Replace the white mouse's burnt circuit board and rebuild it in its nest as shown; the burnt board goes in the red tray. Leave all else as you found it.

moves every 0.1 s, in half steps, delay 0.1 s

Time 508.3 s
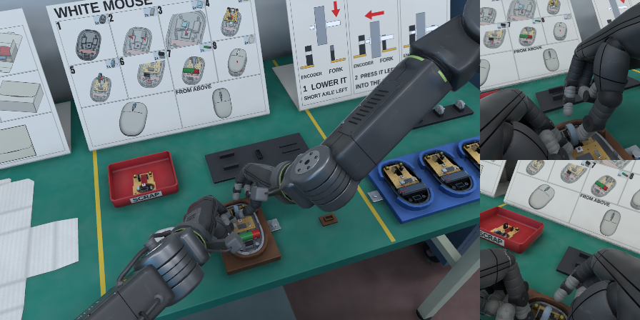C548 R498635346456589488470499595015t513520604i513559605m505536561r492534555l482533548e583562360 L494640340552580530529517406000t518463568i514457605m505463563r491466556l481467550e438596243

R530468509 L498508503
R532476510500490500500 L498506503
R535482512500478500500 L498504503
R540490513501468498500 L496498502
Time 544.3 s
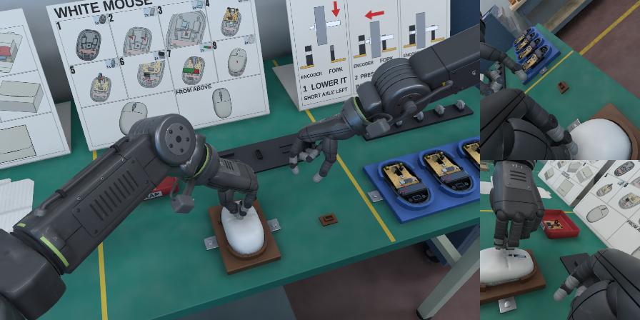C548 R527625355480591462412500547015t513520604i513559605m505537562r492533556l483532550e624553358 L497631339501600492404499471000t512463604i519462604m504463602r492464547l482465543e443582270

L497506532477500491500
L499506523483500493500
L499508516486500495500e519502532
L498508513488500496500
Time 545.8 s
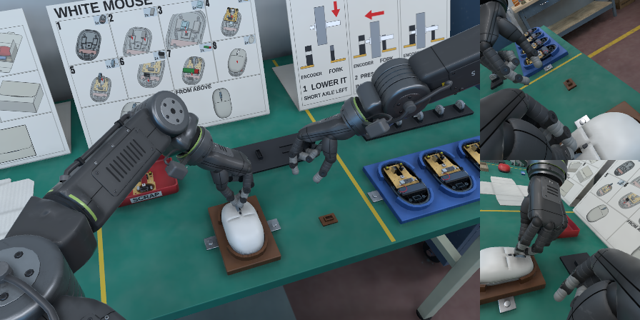C548 R527625355480591462412501547015t513520604i513559605m505537562r492533556l483532550e624554358 L496633346508596474404500471000t513464603i520456605m504458603r492465550l482466546e449584282

L499504497i500496500r500500502l500500501
L499506497r500501503l501501502
L499506497
L501506498
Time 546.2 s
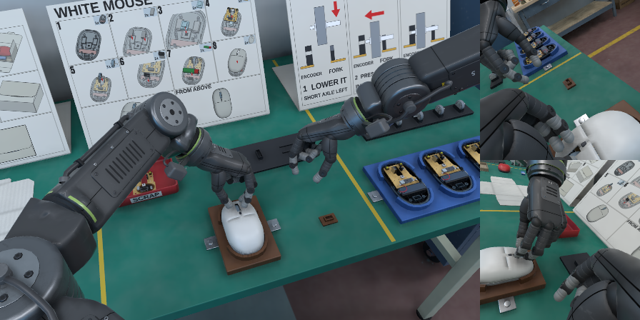C548 R527625355480591462412501547015t513520604i513559605m505537562r492533556l483532550e624554358 L496634346508596474404500471012t512473604i520449605m505448605r492466554l482467549e449585282

L501506498
hold
L501504498
L502504497
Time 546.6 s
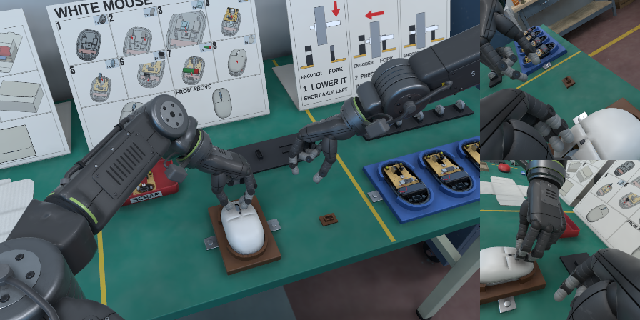C548 R527625355480591462412501547015t513520604i513559605m505537562r492533556l483532550e624554358 L496635346508596474404500471012t513473604i520448605m505448605r492466555l482467550e449585282

hold
L501506496
hold
L499508497
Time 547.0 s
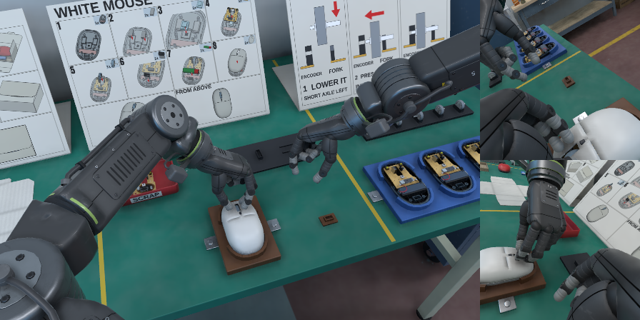C548 R527625355480591462412500547015t513520604i513559605m505537562r492533556l483532550e624554358 L496635346508596474404500471012t512473604i520449605m505449605r492466555l482467550e449585282

Li499500501
L502510497
L501512496i499499501
Lt501499501
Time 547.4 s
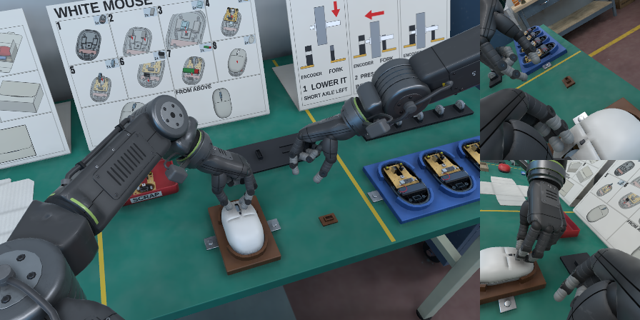C548 R527625355480591462412500547015t513520604i513559605m505537562r492533556l483532550e624554358 L496635346508596474404500471012t512473604i520449605m505448605r492466555l482467550e449586282

L499514497
L499516497i500498501
L499518497
L499520497i500497501
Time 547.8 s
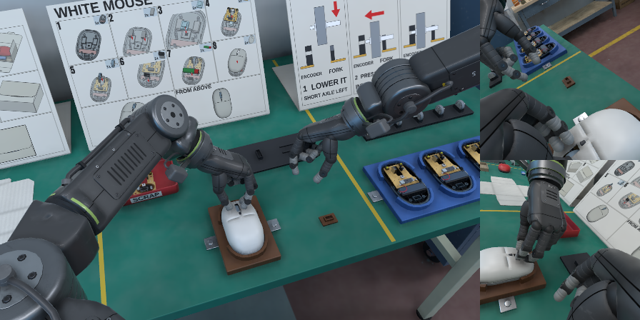C548 R527625355480591462412500547015t513520604i513559605m505537562r492533556l483532550e624554358 L496635346508596474404500471012t512474605i520450605m505448605r492466555l482467550e449586282

hold
L501522496t501498499
Li500496500
L501524496
L499524494
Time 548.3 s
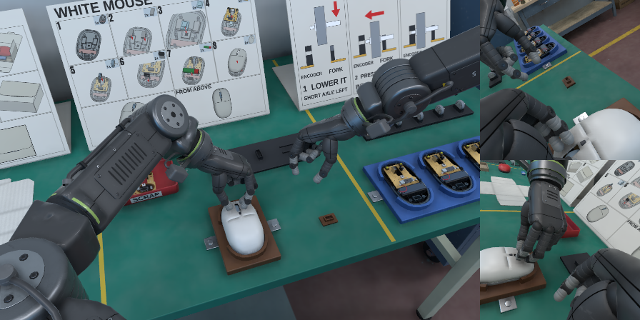C548 R527625355480591462412500547015t513520604i513559605m505537562r492533556l483532550e624554358 L496635346508596474404500471012t513474605i520450605m505448605r492466555l482467550e449586283

L499524494
Li501496501
hold
Lt500497500i501496502
Lt500496499i500498501m500501500
Lt500492498i499501500m500503499r500499498l500500498
Lt500491498i499502500m500504499r500500497
Lt500492498m500503499
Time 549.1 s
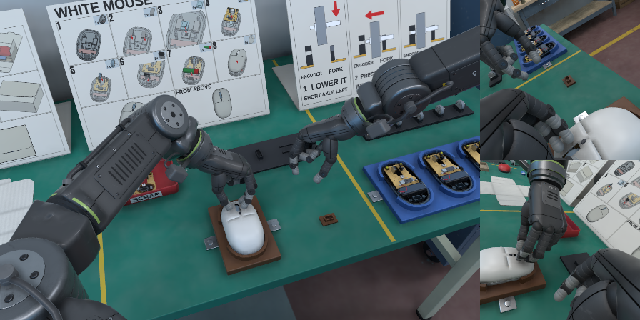C548 R527625355480591462412500547015t513520604i513559605m505537562r492533556l483532550e624554358 L496635346508596474404500471011t513474604i520449605m505450604r492466554l482467549e449586283

Lr500500498l500500498
Lt500494499i500501500m500499500r500500498
L499522494t500495499
L499520494t500496499i499500500m500498501r499499499l500499499
L499518494r499499500l500499500
L499514494r500499501
L499512494t500495499r500500501
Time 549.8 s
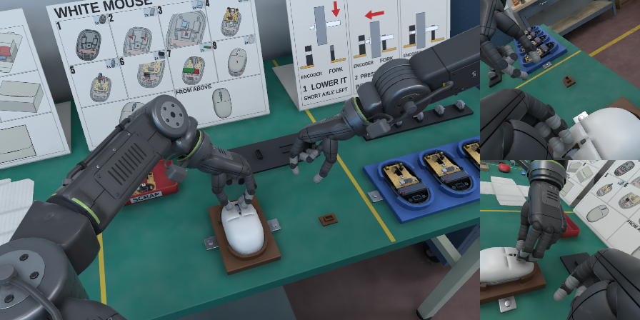C548 R527625355480591462412500547015t513520604i513559605m505537562r492533556l483532550e624554358 L496635346508596474404500471011t513473604i520449605m505450605r491466551l482466546e449586283

L499510494t500494499i500501500m500501500
Lr500500499
L499510494l500500499
L499510494t500496499
Lt500497499m500499500
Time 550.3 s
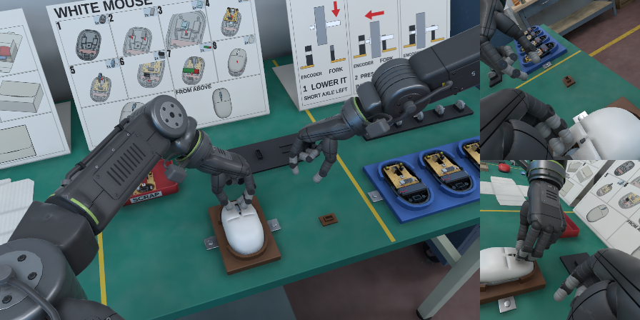C548 R527625355480591462412500547015t513520604i513559605m505537562r492533556l483532550e624554358 L496635346508596474404500471010t513472604i520448605m505451605r492465551l482466546e449586282

L496510495t500498499i500501500r500500501l501500501
L496510495500500500500t500499500
Lm500499500r500500502l500501502
Lt500497500i500502500m500501500r500500501
